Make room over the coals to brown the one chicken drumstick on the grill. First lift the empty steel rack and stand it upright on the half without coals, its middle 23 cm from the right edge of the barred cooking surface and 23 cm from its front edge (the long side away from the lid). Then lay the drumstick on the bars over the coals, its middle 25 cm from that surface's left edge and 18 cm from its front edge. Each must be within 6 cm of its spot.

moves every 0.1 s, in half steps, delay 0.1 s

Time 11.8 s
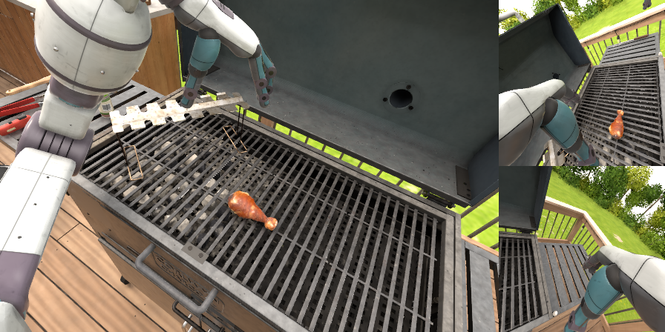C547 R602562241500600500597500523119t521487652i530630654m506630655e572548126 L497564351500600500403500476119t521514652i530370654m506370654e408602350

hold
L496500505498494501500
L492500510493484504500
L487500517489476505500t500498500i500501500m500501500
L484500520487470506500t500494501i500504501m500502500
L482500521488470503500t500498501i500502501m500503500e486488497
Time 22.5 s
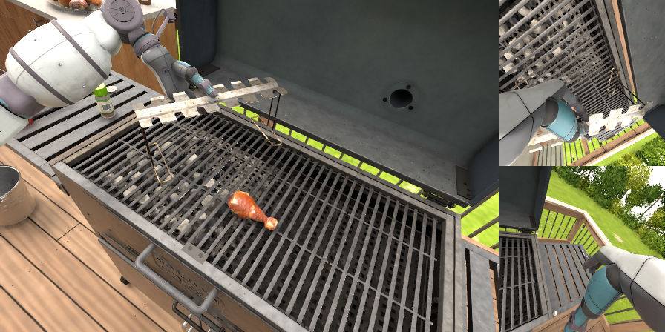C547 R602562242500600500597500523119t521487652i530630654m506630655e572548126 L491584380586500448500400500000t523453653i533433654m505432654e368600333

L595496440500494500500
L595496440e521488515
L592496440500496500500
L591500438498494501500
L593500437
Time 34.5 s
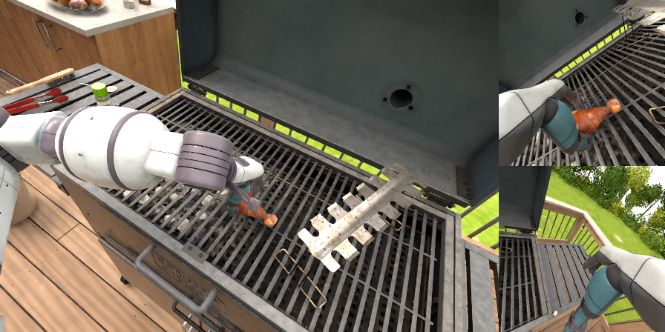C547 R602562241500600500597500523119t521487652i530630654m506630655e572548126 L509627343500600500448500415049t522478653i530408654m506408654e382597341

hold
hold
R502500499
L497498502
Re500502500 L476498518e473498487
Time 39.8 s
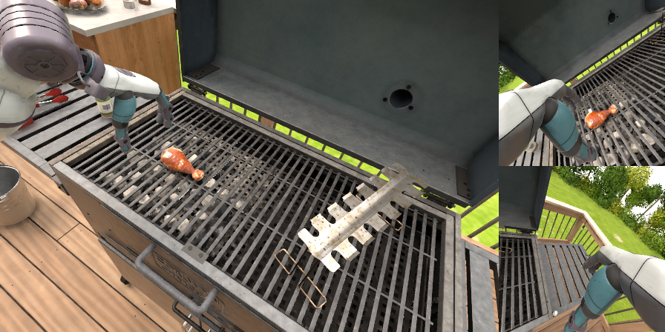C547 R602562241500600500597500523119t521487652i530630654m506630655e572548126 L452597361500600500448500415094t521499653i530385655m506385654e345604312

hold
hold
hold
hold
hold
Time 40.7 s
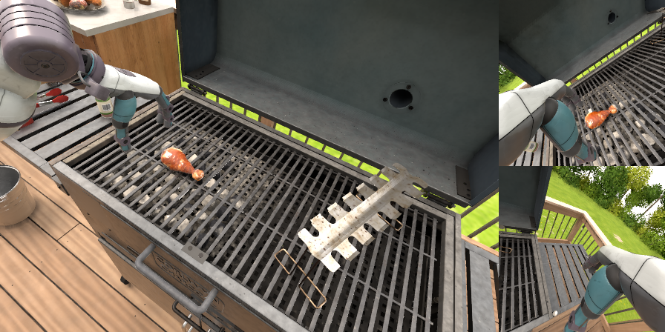C547 R602562241500600500597500523119t521487652i530630654m506630655e572548126 L452597361500600500448500415094t521499653i530385655m506385654e345604312

done
